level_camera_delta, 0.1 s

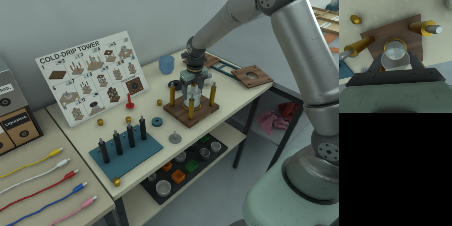R 104 602 809, 0 100 1, 86 -1 51, 71. Base. Camera 690, 0 66 75, 100 -1 0

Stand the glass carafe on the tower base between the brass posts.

R500504501500500500495
